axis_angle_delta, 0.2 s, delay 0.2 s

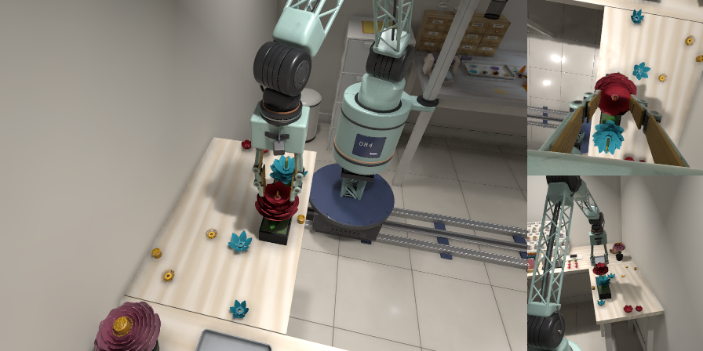R 726 -303 186, 0 0 -100, 2 -100 0, 70. Base. Camera 1278 -208 788, -69 -17 -70, -23 97 0

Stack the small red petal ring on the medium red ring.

position: 0.1 0.0 -0.1; rotation: 0.15 -0.98 -0.10 0.1; gripper: 8.2
